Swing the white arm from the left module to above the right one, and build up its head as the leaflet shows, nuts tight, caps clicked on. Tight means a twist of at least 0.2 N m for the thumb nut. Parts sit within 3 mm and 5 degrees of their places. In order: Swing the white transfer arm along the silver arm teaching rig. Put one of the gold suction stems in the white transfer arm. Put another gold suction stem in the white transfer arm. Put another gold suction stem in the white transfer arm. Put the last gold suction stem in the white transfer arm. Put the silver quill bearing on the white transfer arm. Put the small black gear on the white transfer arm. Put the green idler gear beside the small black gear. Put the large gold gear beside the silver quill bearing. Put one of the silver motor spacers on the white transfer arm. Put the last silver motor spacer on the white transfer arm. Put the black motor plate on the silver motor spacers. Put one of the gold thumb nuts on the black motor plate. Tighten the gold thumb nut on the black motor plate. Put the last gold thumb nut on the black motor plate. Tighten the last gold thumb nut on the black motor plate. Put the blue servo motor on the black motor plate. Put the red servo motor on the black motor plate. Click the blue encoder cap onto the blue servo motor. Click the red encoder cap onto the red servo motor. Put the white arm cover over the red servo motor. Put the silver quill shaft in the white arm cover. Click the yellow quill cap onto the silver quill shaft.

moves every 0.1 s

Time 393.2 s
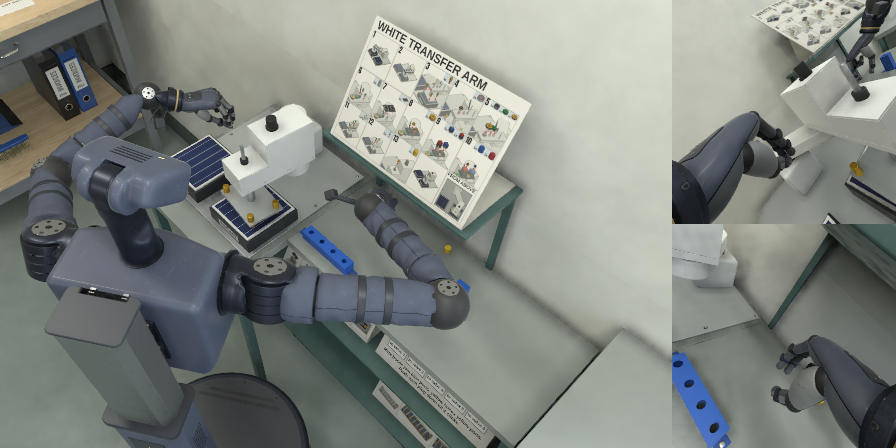C551 R520806496494599511540492591026t515527624i524567625m506567625r490540566l479539559e547746395 L423779561551585508416552487000t511460624i523452625m506449625r490459561l478460555e324765500

R526514496500519499500
R525515495499519499500
R525517495499519500500
R525518494500519500500
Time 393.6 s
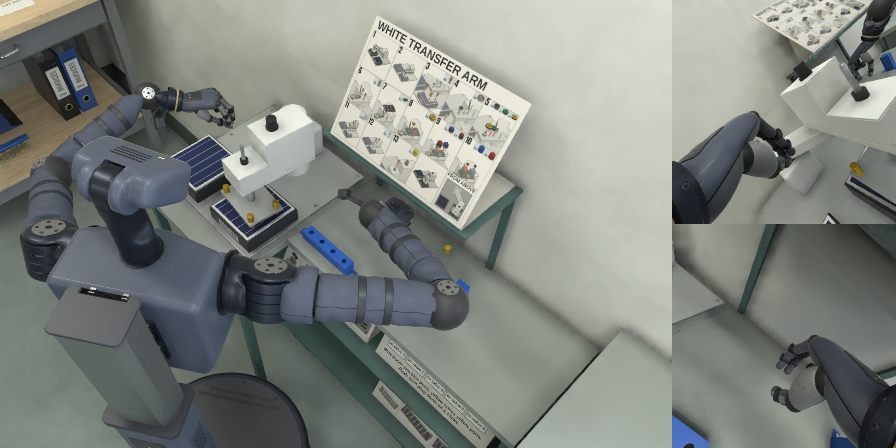C551 R531812494498599512564493576026t515527624i524567625m506567625r490540566l479539559e547748396 L423779561551585508416552487000t511460624i523452625m506449625r490459561l478460555e324765500

R525520494500520500500
R525521494500520500500
R525522495500519500500
R525522494500519499500e500504510
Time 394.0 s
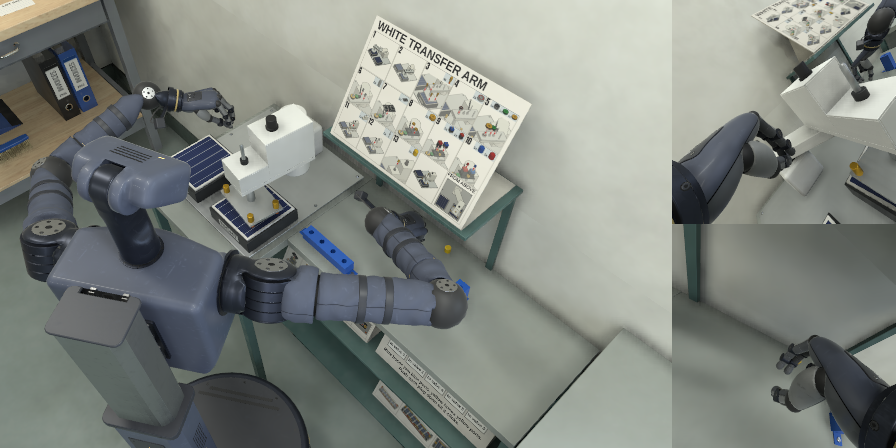C551 R542821491501599512584493554026t515527624i524567625m506567625r490540566l479539559e547751398 L423779561551585508416552487000t511460624i523452625m506449625r490459561l478460555e324765500

R525520494500519499500e499505513
R525516495500520500500
R524514495500520500500
R523510496500519500500
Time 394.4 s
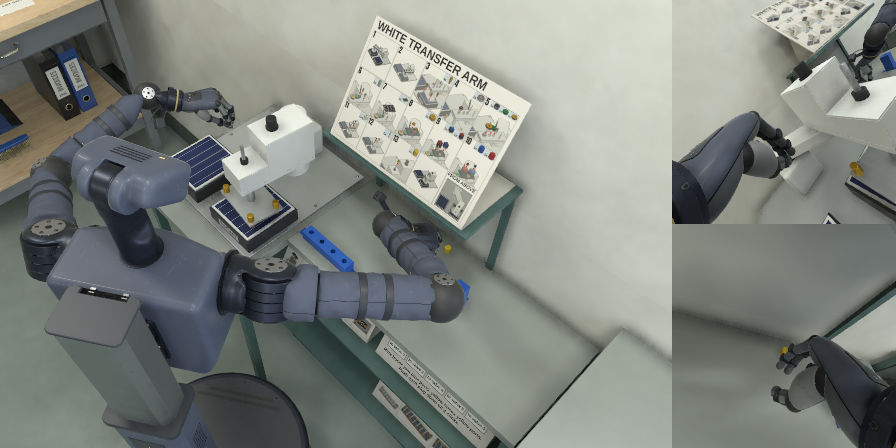C551 R553829489504599512596493528026t515527624i524567625m506567625r490540566l479539559e546753403 L423779561551585508416552487000t511460624i523452625m506449625r490459561l478460555e324765500

R523505496500519500500
R523502497500520500500
R523500498500519500500
R522499500500519500500
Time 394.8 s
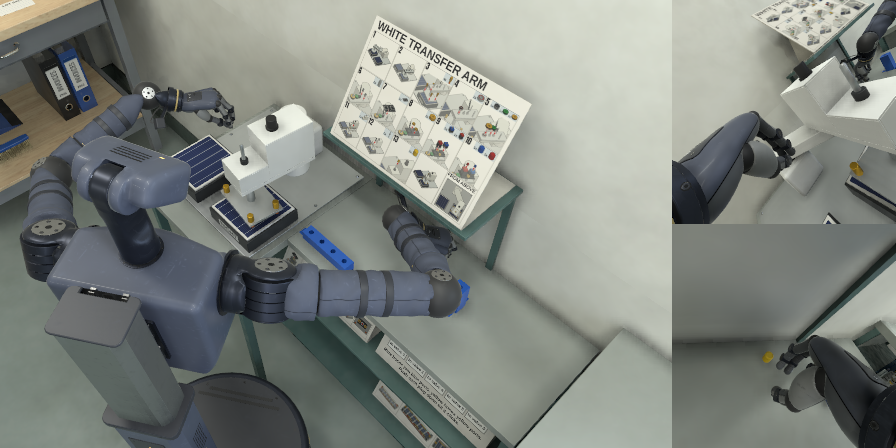C551 R563830487507599510600493499026t515527624i524567625m506567625r490540566l479539559e546755407 L423779561551585508416552487000t511460624i523452625m506449625r490459561l478460555e324765500

R521500503500517500500
R518502505500515500500
R510501505500509499500
R503500502
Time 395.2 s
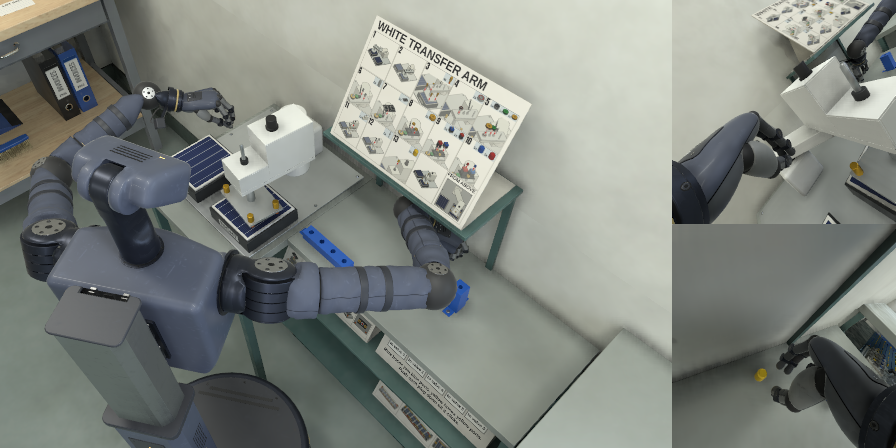C551 R571831489509599509597493478026t515527624i524567625m506567625r490540566l479539559e545758413 L423779561551585508416552487000t511460624i523452625m506449625r490459561l478460555e324765500

hold
hold
R503505510
R506510520
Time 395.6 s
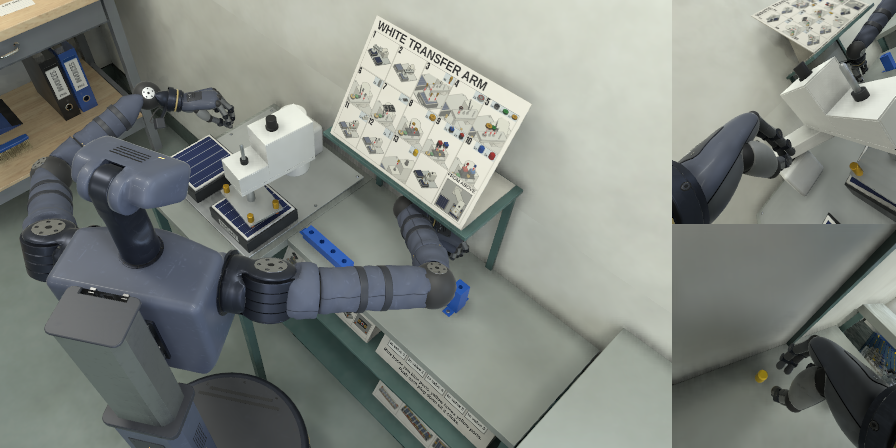C551 R571831490509599509597493478026t515527624i524567625m506567625r490540566l479539559e544759415 L423779561551585508416552487000t511460624i523452625m506449625r490459561l478460555e324765500

R504514518
R501515509t500504500i500497500m500497500
R500510502500500500500t500505500i500496500m500496500
Ri500496500m500496500
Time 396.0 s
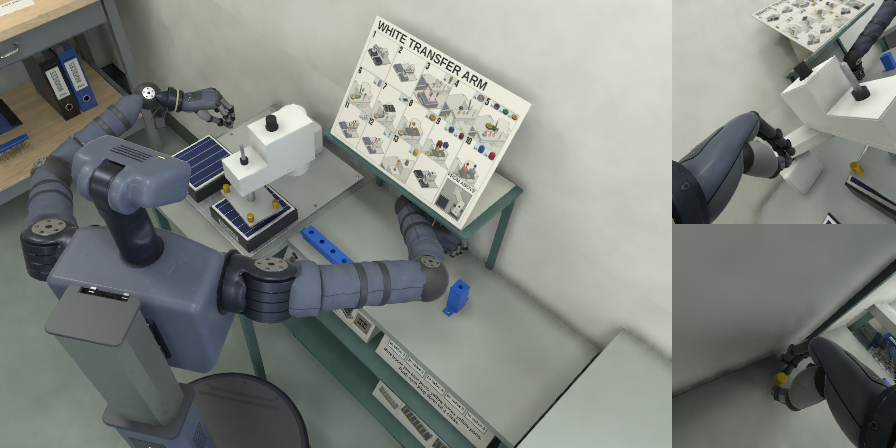C551 R572837495509599508597493478020t515529624i524565625m506565625r490540566l479539559e542763420 L423779561551585508416552487000t511460624i523452625m506449625r490459561l478460555e324765500

Rt500504500i500496500m500496500
Rt500504500i500496500m500496500
Rt500504500i500496500m500496500
Rt500499500i500495500m500495500
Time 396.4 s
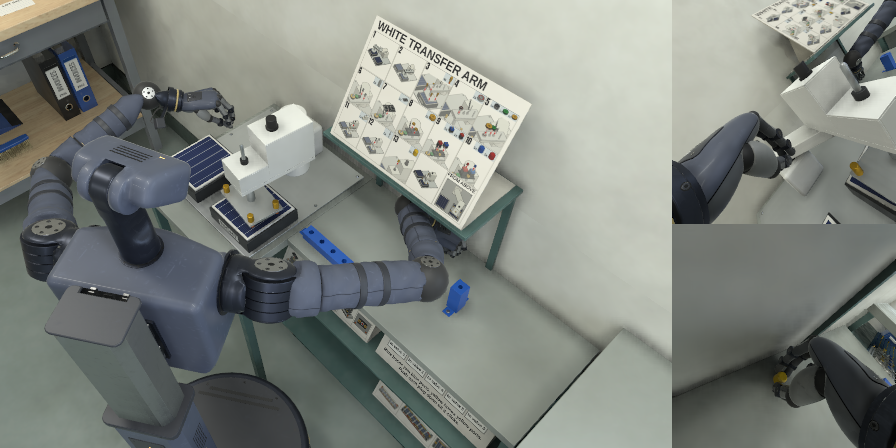C551 R572837495509599508597493478013t515533625i524561625m506561625r490540566l479539559e542763420 L423779561551585508416552487000t511460624i523452625m506449625r490459561l478460555e324765500

Rt500503499i499499500m500499500
Rt501511497i499497499m500497498r500500498l500501498
Rt502518494i498495498m500495497r500500497l501500497
Rt502517494i499493497m500493496r500500497l501500497
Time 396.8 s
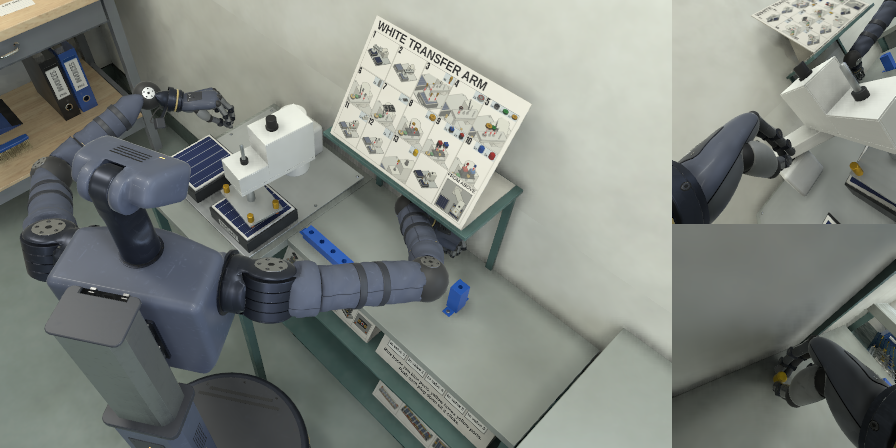C551 R572837495509599508597493478010t515535624i524560626m506560625r490540564l479539558e542763420 L423779561551585508416552487000t511460624i523452625m506449625r490459561l478460555e324765500

R499498499500499500500t501516495i498491497m499492497r500500497l501501498
R496490497500496500500r500500497l501500498
R492483495500493500500r500500497l500500498
R485487493500488500500m500493497r500500497l500500498
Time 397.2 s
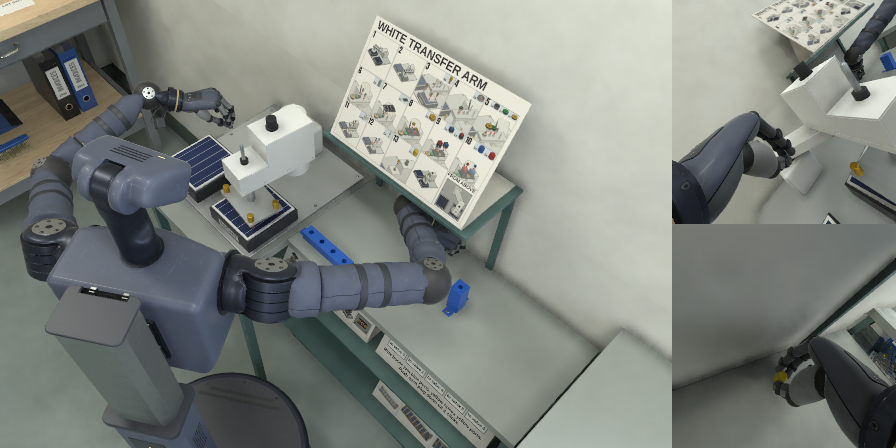C551 R571833494509599509598493484009t516535624i523560626m505559625r490540561l479539555e544761417 L423779561551585508416552487000t511460624i523452625m506449625r490459561l478460555e324765500

R479495492500484500500
R474499493500482500500r500501497l500501498
R472497495500482501500e504490485
R468491500500482501500e503490489
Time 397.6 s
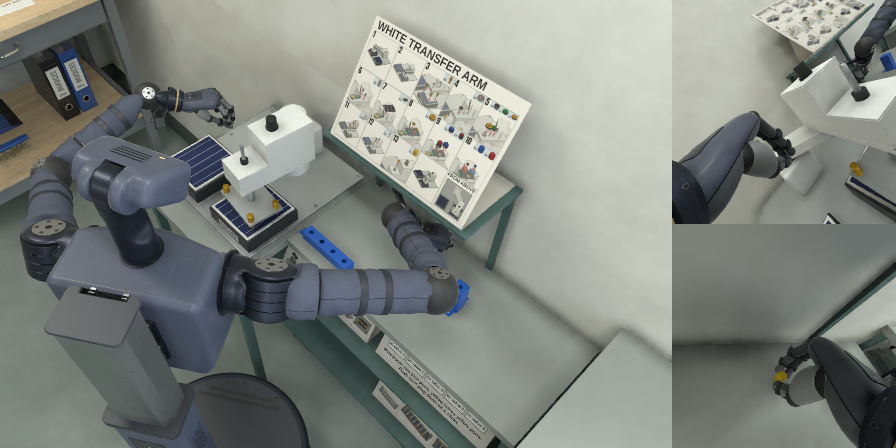C551 R560832491506599511599493509009t516535624i523560626m506559625r490541557l479540552e546757409 L423779561551585508416552487000t511460624i523452625m506449625r490459561l478460555e324765500

R464484505500482500500t500516494r499501499l500501499e502492494
R460478510500483500500
R459474514500484500500
R458472516500484500500r500502499
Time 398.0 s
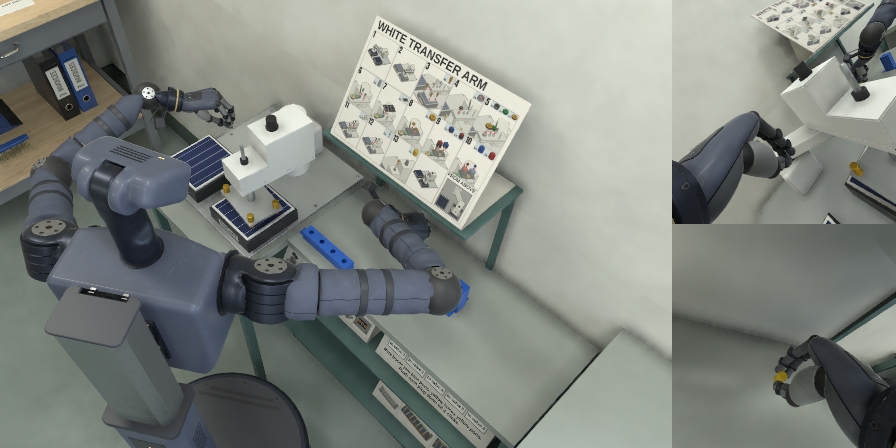C551 R544823496504599512594492534009t515535624i523560626m506559625r490541557l478541551e546754408 L423779561551585508416552487000t511460624i523452625m506449625r490459561l478460555e324765500

R457473516500483501500
R458475514500482501500
R460478511500482500500
R460480509500482500500
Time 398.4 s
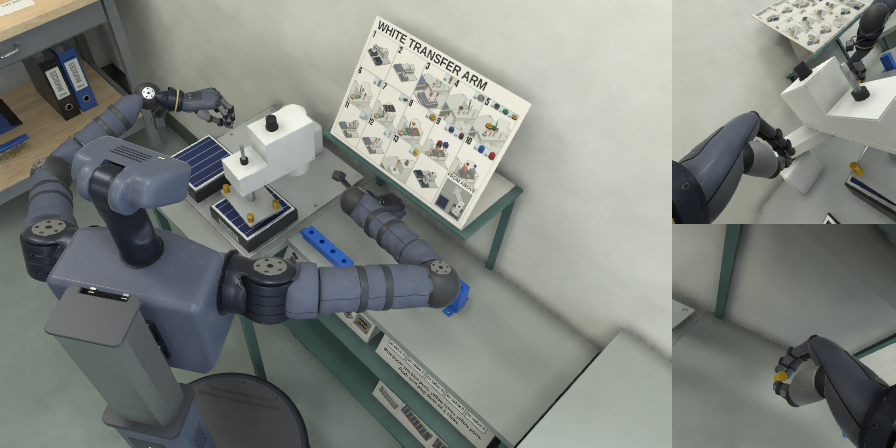C551 R525812502500599512582492557009t515535624i523560626m506559625r490543556l478541551e546754412 L423779561551585508416552487000t511460624i523452625m506449625r490459561l478460555e324765500

R460481508500482500500
R459479508500482501500e498495513
R458476509500482501500
R457474509500482500500t500515495
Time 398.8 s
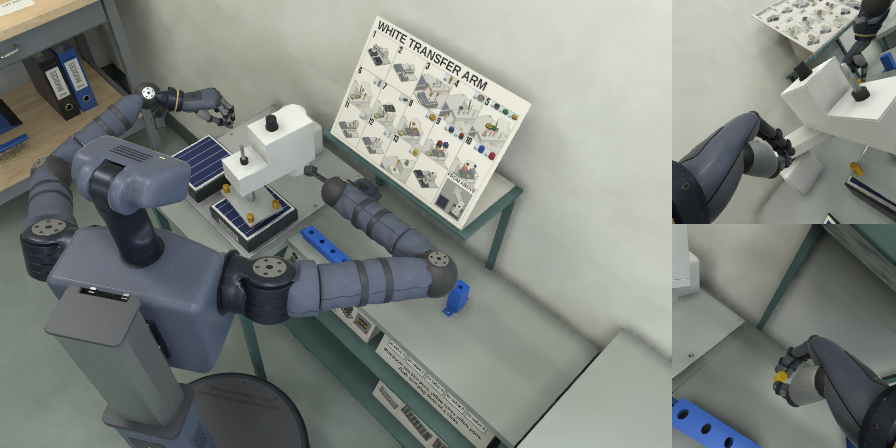C551 R508803506497599512564493577009t515535624i523560626m506559625r490543556l478541551e545753418 L423779561551585508416552487000t511460624i523452625m506449625r490459561l478460555e324765500

R456473509500481500500
R457471509500482500500
R457470508500482501500
R458469507500482501500e493488524
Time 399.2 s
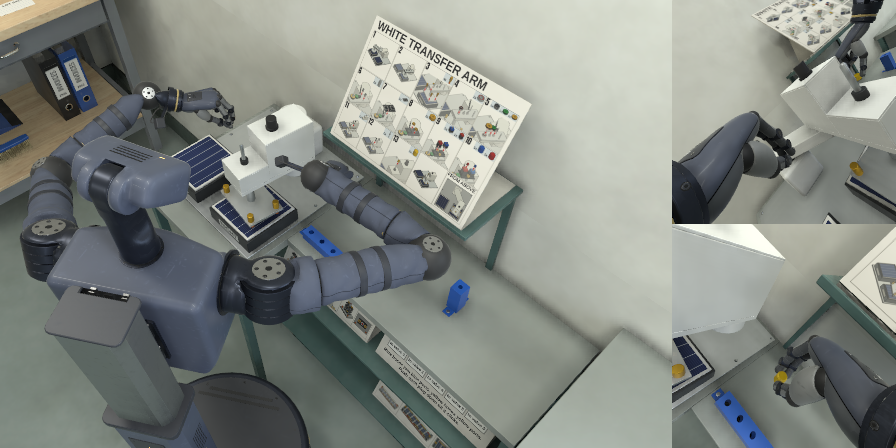C551 R489790510494599511541493591009t515535624i523560626m506559625r490543556l478541551e542751428 L423779561551585508416552487000t511460624i523452625m506449625r490459561l478460555e324765500

R459468505500482500500e491488525
R459466501500482500500e489488525
R459466498499482500500e491487523
R460465496500482500500
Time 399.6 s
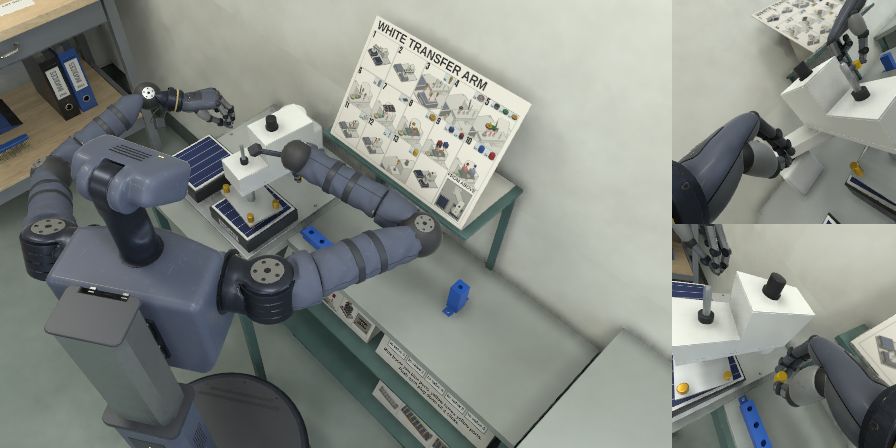C551 R471776511492599508515493599009t515535624i523560625m506559625r490543556l478541551e538746439 L423779561551585508416552487000t511460624i523452625m506449625r490459561l478460555e324765500

R460465497500483501500
R459467502500483501500
R458469508500483500500
R459474518500483500500
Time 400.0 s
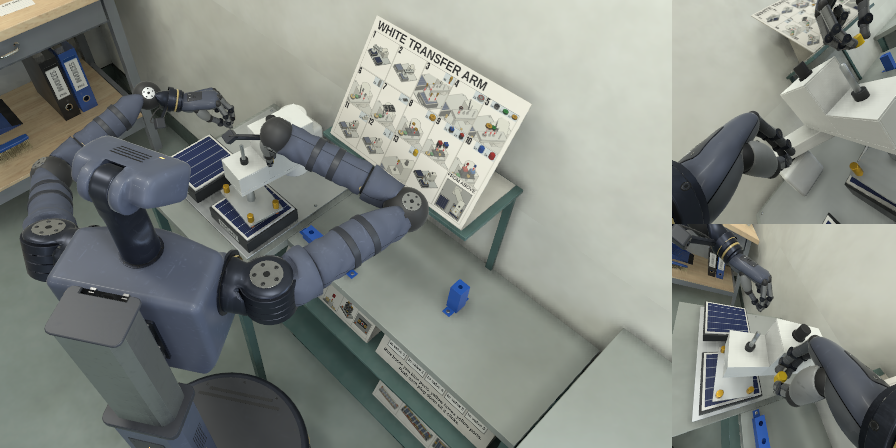C551 R453762512490599506489493599009t515535624i523560625m506559625r490543556l478541551e531740451 L423779561551585508416552487000t511460624i523452625m506449625r490459561l478460555e324765500

R460480526500484501500
R464489529500486501500e474494527
R471497527500488500500
R483504518500493500500
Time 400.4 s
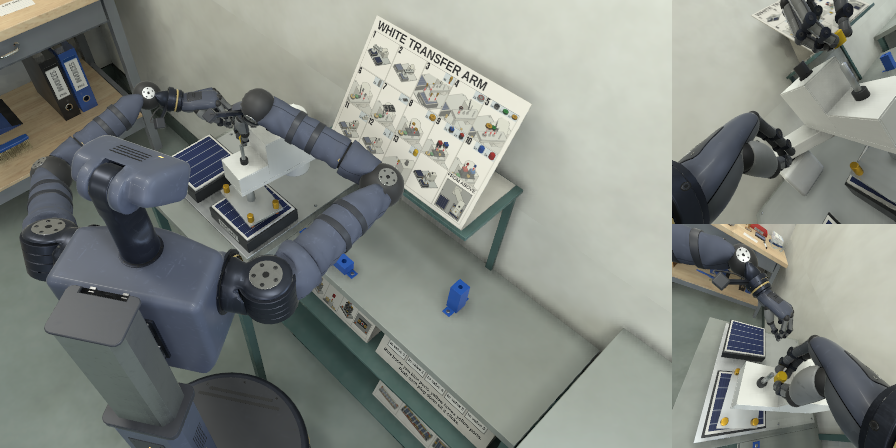C551 R438756523489599503468494595009t515535624i523560625m506559625r490543556l478541551e519737463 L422779561551585508416552487000t511460624i523452625m506449625r490459561l478460555e324765500

R494508507t499515495
R500507501501500501500
hold
hold
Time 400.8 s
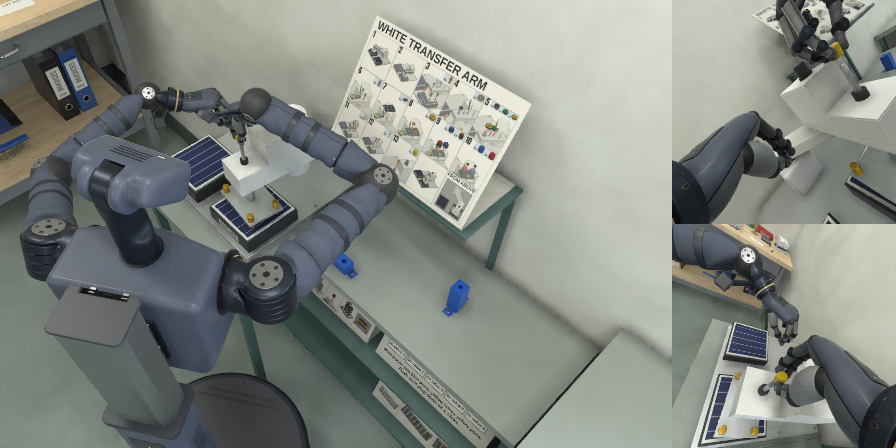C551 R436759525488599503466493594009t513535624i523559625m506559625r490543556l478541551e518739464 L423779561551585508416552487000t511460624i523452625m506449625r490459561l478460555e324765500

hold
R501503500500500503500
R502505500499500506500
R502505499
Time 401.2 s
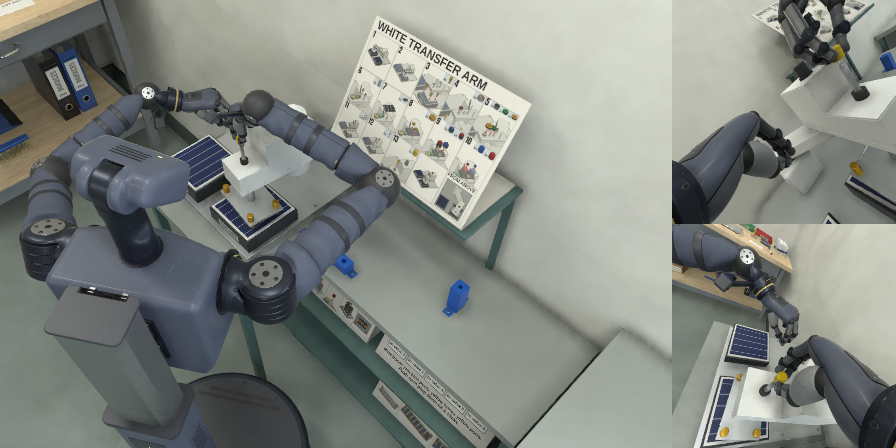C551 R436760525484599502466492594009t513535624i523559625m506559625r490543556l478541551e520741463 L422779561551585508416552487000t511460624i523452625m506449625r490459561l478460555e324765500

R500503500
R499502500
R499502500
R500502500
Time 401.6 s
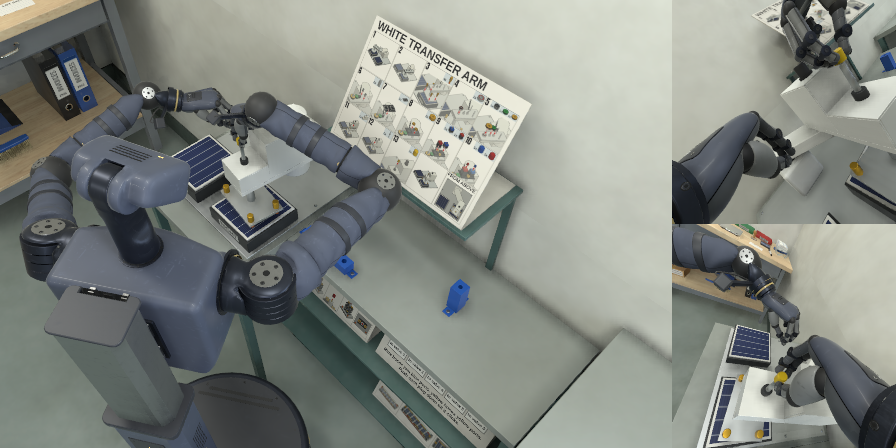C551 R436761525483598502466492594009t513535624i523559625m506559625r490543556l478541551e520742463 L422779561551585508416552487000t511460624i523452625m506449625r490459561l478460555e324765500

R501503499t502515495i499491497
R500503499
R500503500
R499502500
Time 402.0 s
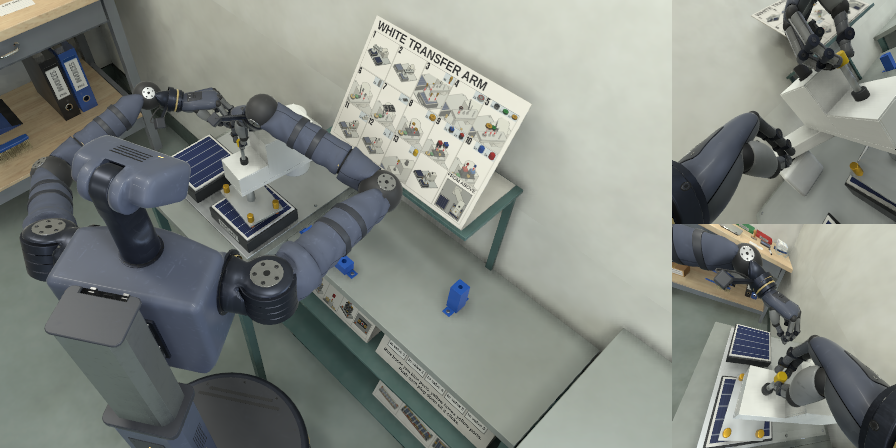C551 R436762525483598502466492594009t514535624i524559625m506559625r490543556l478541551e520742463 L423779561551585508416552487000t511460624i523452625m506449625r490459561l478460555e324765500

hold
hold
hold
hold
R500501500t503524490i498487495m500489495
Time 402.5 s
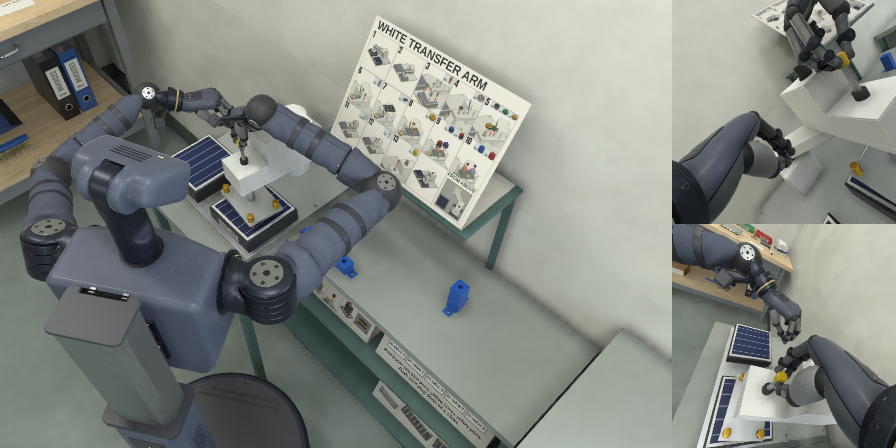C551 R436763525483598502466492594009t514535624i524559625m506559625r490543556l478541551e520742463 L423779561551585508416552487000t511460624i523452625m506449625r490459561l478460555e324765500

R500503500t503523491i498488495m500490495
Rt501508498i499496499m500497499
Rt500498500i499501500m500501500
Rt500497500i499503500m500502500
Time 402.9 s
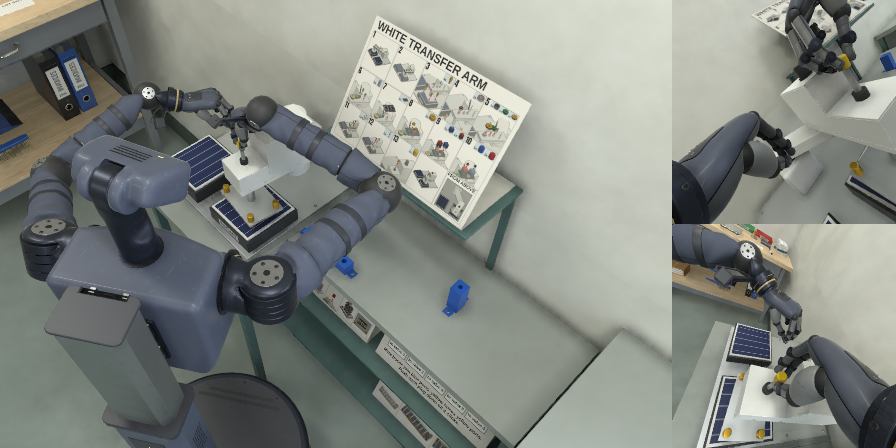C551 R436764525483598502466492594011t514534624i524559625m506560625r490543556l478541551e520743463 L423779561551585508416552487000t511460624i523452625m506449625r490459561l478460555e324765500

Rt500497500i500504500m500503500
R499495500500500495500t500497500i500504500m500504500
R498491500499500490500
R497489501498500488500t501498500i500502500r500498504l500499502
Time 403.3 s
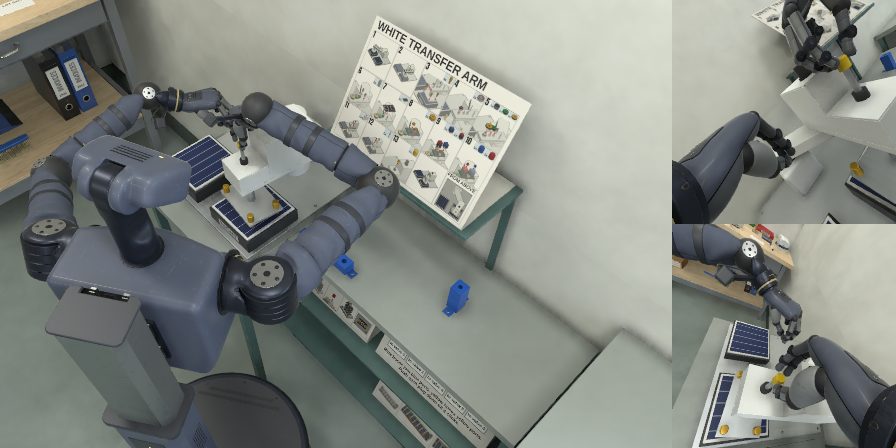C551 R436762525490599502466495594019t514530624i524564625m506564625r490543556l478541551e518740465 L423779561551585508415552487000t511460624i523452625m506449625r490459561l478460555e324765500

R498490501498501489500t501505500i500496500m500496500r500497510l501498508
R499493501499500493500i500495500l501498508
Ri500495500m500495500
R500500500500500500500t500504500i500495500m500495500
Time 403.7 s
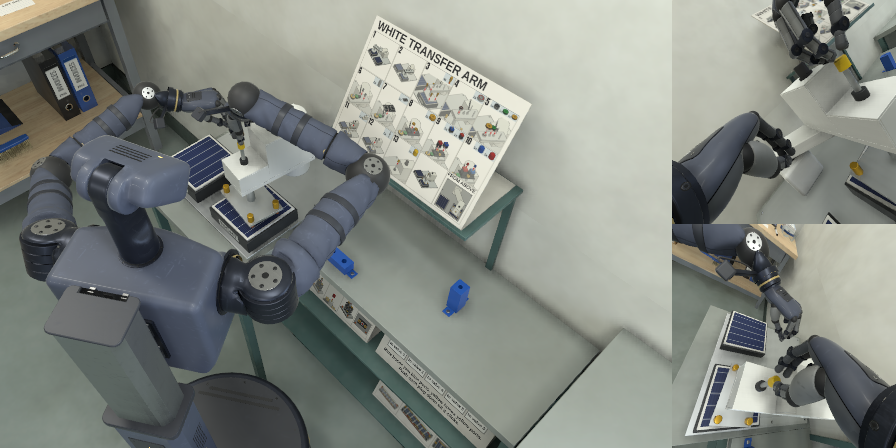C551 R436759525500600500466500594010t515535624i524560625m506560625r490540566l479539559e514735468 L422779561551585508416552487000t511460624i523452625m506449625r490459561l478460555e324765500

R500501499t500504500i500495500m500495500
R500504499t500504500i500494500m500495500
R500507500t500504500i500494500m500495500
R500509500t500504500m501495500
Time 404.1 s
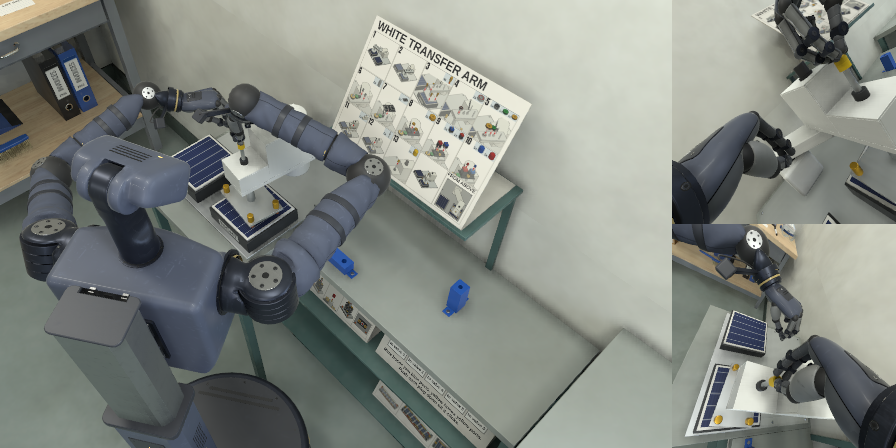C551 R436760525500600500466500594000t515539624i524553626m506553625r490540566l479539560e514735468 L422779561551585508416552487000t511460624i523452625m506449625r490459561l478460555e324765500

R500511499m501499501
R500513499t501507497i499496498m500500499r500500499l500500499
R500515500r500500498l500500498
R501516500i499498499
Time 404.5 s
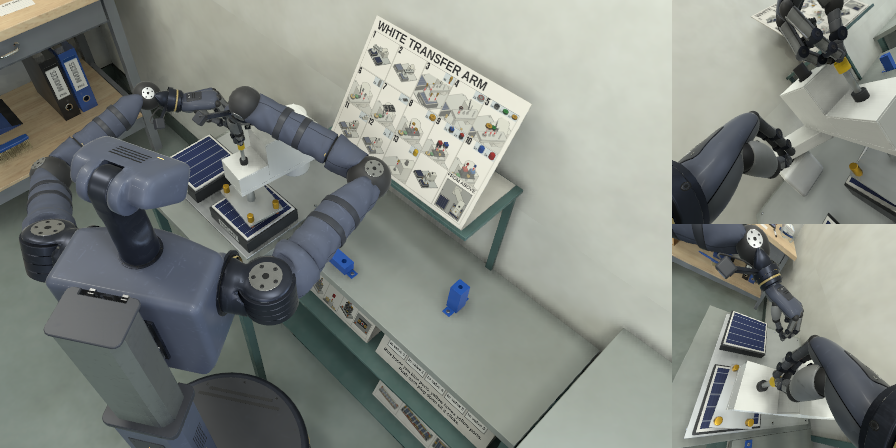C551 R436761525500600501466499594000t514541624i524550625m506552623r490540565l479539559e514736468 L422779560551585508416552487000t511460624i523452625m506449625r490459561l478460555e324765500

R501514501r500501498
R501510502
R501505502
R501501502
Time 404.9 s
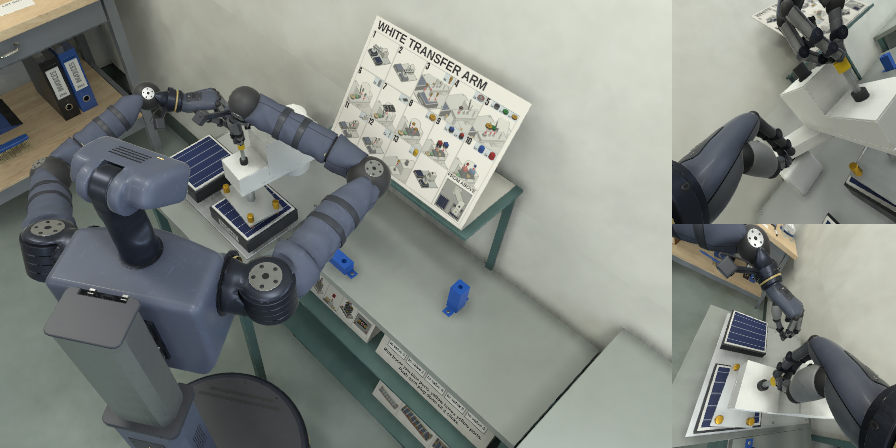C551 R436761525500600500466500594000t514542623i524551625m506552623r490541563l479539558e514736468 L422779560551585508416552487000t511460624i523452625m506449625r490459561l478460555e324765500

R501497502t502504499m500500501l500500499
R500496501t501500500i500502500m500503502l501500500
Rt500491501i501509500m500509501r500500502l500500501
Rt500486501i500513500m500513501l500500502
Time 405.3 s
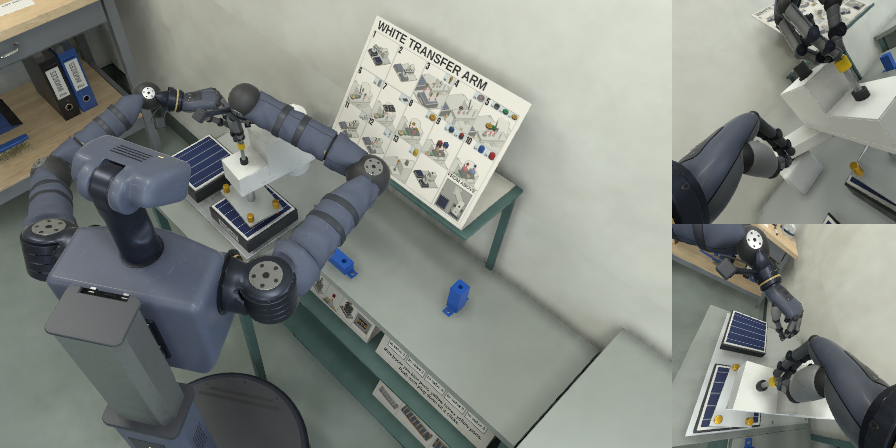C551 R436760525500600500466500594000t515540623i524553625m506555624r490541563l479539558e514736468 L423779561551585508416552487000t511460624i523452625m506449625r490459561l478460555e324765500

Rt500487501i500513500m500511501r500500502
hold
R501501500r500499501
R501504499
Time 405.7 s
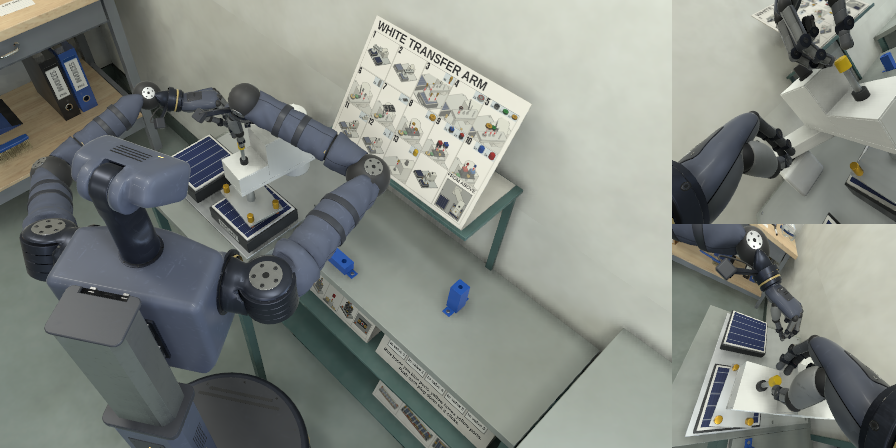C551 R436760525500600500466500594023t515528624i524566625m506566625r490541566l478539559e514736468 L422779561551585508416552487000t511460624i523452625m506449625r490459561l478460555e324765500

R500508499e503501498
R500511500
R500510500
R500506500
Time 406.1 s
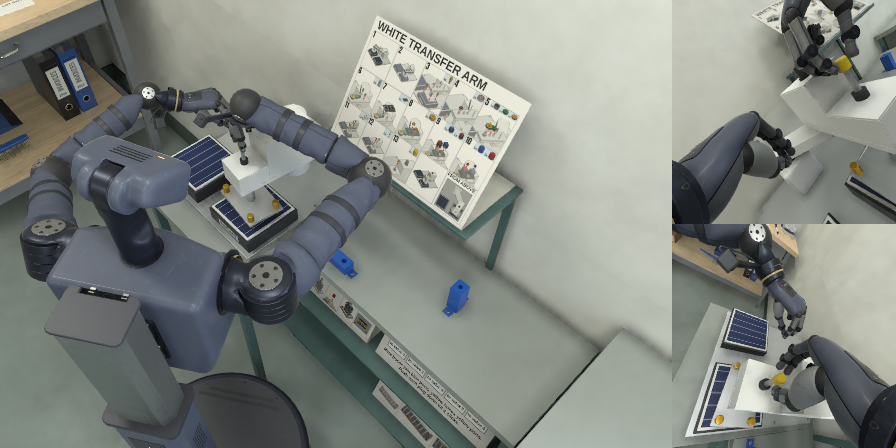C551 R436764525500600500466500594024t515527624i524566625m506566625r490540566l478539559e514737467 L423779561551585508416552487000t511460624i523452625m506449625r490459561l478460555e324765500

hold
hold
Rt500505500i500497500m500496500
Ri500496500m500495500
Rt500505500i500496500m500495500
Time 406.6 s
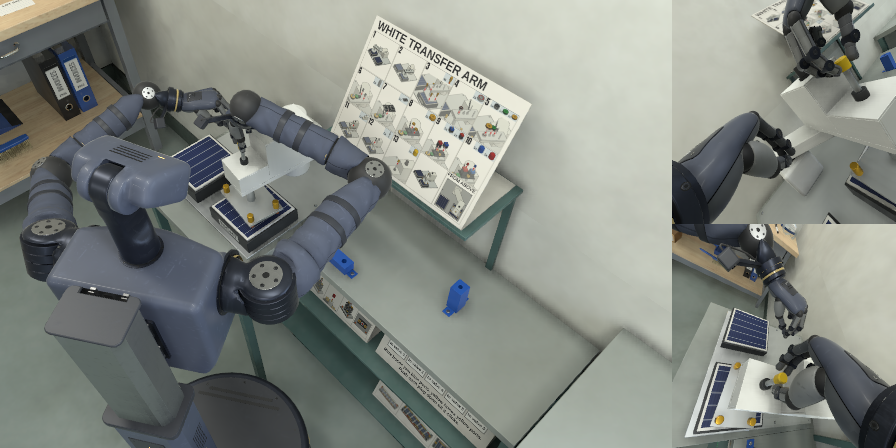C551 R436764525500600500466500594018t515531624i524564625m506563626r490540566l478539559e515737467 L422779561551585508416552487000t511460624i523452625m506449625r490459561l478460555e324765500

Rt500504500i500496500m500495500
Rt500504500i500496500m500495500
Rt500499500i500496500m500499499
R500497500i500495500m500500499
